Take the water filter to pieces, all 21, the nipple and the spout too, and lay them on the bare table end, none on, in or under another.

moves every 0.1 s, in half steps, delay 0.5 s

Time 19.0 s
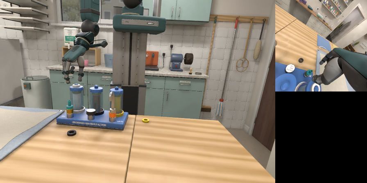C515 R437536421500600499452499412027t515517625i515576626m506543574e450395457

hold
hold
R499518498
R499538498501498502500
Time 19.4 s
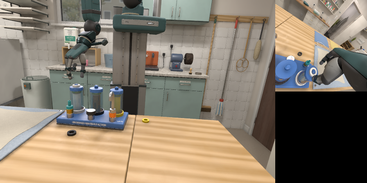C515 R435536429500600500448500415027t515517625i515576626m506543574e448395458

R499540498
R499532498
R501518502
hold
hold
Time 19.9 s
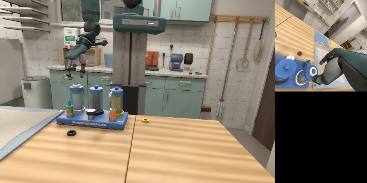C515 R435538429500600500448500414027t515517625i515576626m506543574e447399456

hold
Rt500507500i500493500
Rt500513500i500487500
Rt500513500i500487500
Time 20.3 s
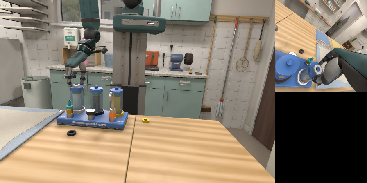C515 R435544429500600500449500414027t515517625i515576626m506543574e446403455

R500500500t500504499i500494499
Rt501507498i501491497m500500498
Rt501509497i501489497m500500497
Rt501512497i501488497m500500497
Rm500500497
